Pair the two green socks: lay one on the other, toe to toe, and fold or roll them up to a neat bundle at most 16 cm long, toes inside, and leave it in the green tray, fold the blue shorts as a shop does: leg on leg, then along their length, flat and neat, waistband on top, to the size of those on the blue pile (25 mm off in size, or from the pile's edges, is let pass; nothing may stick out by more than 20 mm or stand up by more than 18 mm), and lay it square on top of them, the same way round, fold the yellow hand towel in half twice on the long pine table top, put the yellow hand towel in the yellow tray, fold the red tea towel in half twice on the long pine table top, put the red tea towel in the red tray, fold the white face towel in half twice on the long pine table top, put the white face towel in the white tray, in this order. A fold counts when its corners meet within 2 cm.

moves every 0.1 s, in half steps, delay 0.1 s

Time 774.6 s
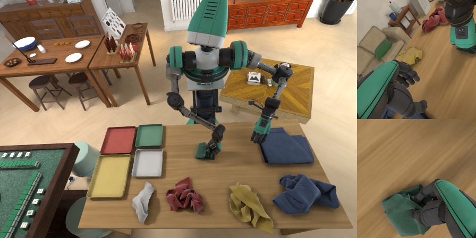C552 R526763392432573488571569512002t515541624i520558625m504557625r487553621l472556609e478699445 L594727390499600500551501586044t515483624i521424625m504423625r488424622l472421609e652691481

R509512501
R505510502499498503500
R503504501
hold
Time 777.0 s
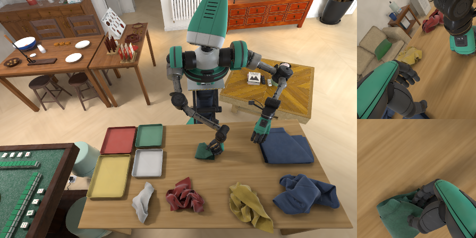C552 R529764392430570486568572513027t515526624i521568625m504568625r487568621l472570609e484699445 L594727390499600500551501586044t515483624i521424625m504423625r488424622l472421609e652691481

R515490501e514486497
R520488501502500499500e515482494
R522480502501500497500e512478493 Le502494499
R520478503500500496500
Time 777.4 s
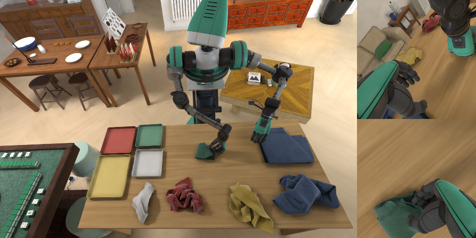C552 R532762392430570486569572514027t515526624i521568625m504568625r487568621l472570609e487696444 L594727390499600500551501586044t515483624i521424625m504423625r488424622l472421609e652691481

R515472501500500494500
R505472502501502491500
R496464500503504486500
R487460500504508482500
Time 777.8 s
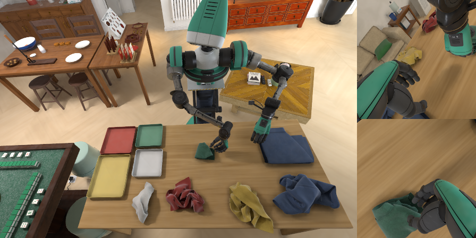C552 R535756393434574487573567513027t515526624i521568625m504568625r487568621l472570609e486694443 L594727390499600500551501586044t515483624i521424625m504423625r488424622l472421609e652690481

R478456500504512475500
R473456502505514468500
R468458501504514466500
R468464501504514466500
